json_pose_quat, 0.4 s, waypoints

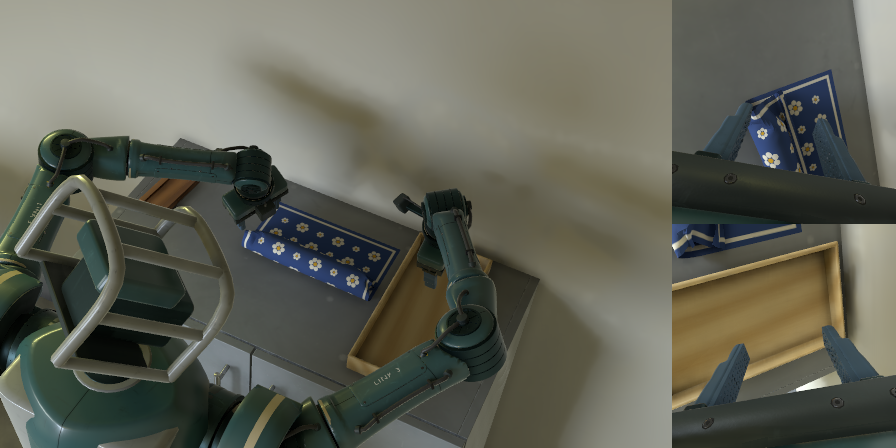R 618 -271 113, 32 1 -95, 95 -1 32, 76. L 584 79 91, 38 14 -91, 82 -50 27, 63. Base. Camera -602 -533 1483, 64 25 -73, 43 -90 7
{"right": {"position": [0.618, -0.271, 0.113], "rotation": [0.111, 0.701, 0.694, 0.118], "gripper": 0.076}, "left": {"position": [0.584, 0.079, 0.091], "rotation": [0.037, 0.842, 0.497, 0.206], "gripper": 0.063}, "base": [0.000, 0.000, 0.000]}

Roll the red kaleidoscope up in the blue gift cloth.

{"left": {"position": [0.573, 0.053, 0.089], "rotation": [0.032, 0.868, 0.386, 0.310], "gripper": 0.074}}
